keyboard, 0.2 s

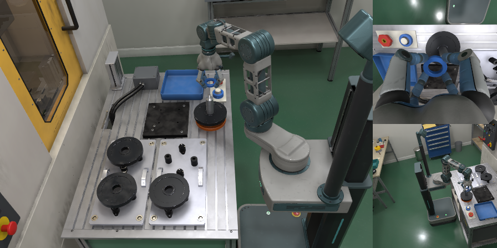R 20 993 1271, 0 100 1, -75 0 -67, 50, tips 0 -34 157, 35 0 157, 0 36 157, -35 0 157. Base. Camera 1203, -6 70 71, 100 9 0

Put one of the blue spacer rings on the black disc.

> a6 f11 s22 x14
